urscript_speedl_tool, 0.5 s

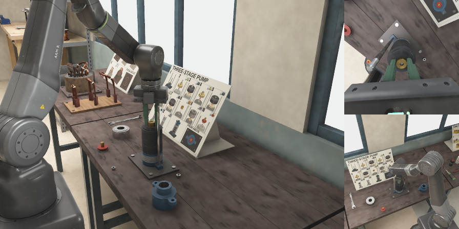R -70 432 1029, 0 100 0, 99 0 -13, 24. Base. Camera 606, 0 37 93, 100 0 0

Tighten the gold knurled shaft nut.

speedl(in_tool([0.002, 0.000, 0.000, 0.00, 0.00, 2.06]), a=5)
rq_move(254)
set_base([0.000, 0.000, 0.000])
